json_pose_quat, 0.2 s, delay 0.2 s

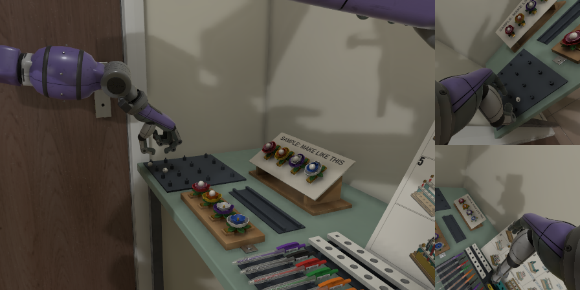R 493 -163 372, 0 0 -100, 95 30 0, 96, tips 15 -12 123, 21 106 124, 4 106 125, -13 107 122. L 452 415 50, 0 17 -98, -99 13 2, 11, tips 18 -28 106, 18 -66 108, 7 -43 74, -10 -40 66. Base. Camera 83 -458 339, 51 82 -27, 85 -53 1
{"right": {"position": [0.493, -0.163, 0.372], "rotation": [0.000, 0.590, 0.807, -0.001], "gripper": 0.096, "thumb": [0.015, -0.012, 0.123], "index": [0.021, 0.106, 0.124], "middle": [0.004, 0.106, 0.125], "ring": [-0.013, 0.107, 0.122]}, "left": {"position": [0.452, 0.415, 0.050], "rotation": [0.057, -0.657, 0.749, 0.066], "gripper": 0.011, "thumb": [0.018, -0.028, 0.106], "index": [0.018, -0.066, 0.108], "middle": [0.007, -0.043, 0.074], "ring": [-0.010, -0.040, 0.066]}, "base": [0.000, 0.000, 0.000]}

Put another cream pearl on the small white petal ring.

{"left": {"position": [0.449, 0.475, 0.034], "rotation": [0.075, -0.724, 0.681, 0.082], "gripper": 0.012}}
